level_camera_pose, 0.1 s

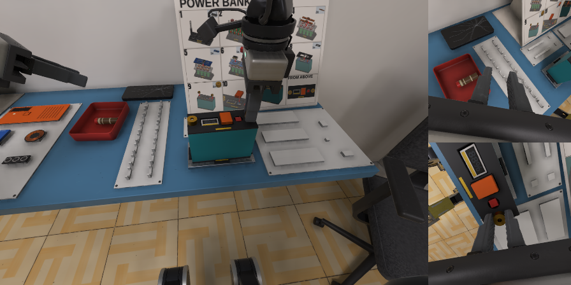R 72 207 270, 0 100 0, 5 0 100, 18. L -264 154 307, 45 68 57, 78 0 -62, 25. Base. Camera 328, 0 74 67, 100 0 0
R518552317500600500505500600018 L434538327545568557578500438025 B500500500

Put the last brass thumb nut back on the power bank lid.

R518552317500600500463500593029
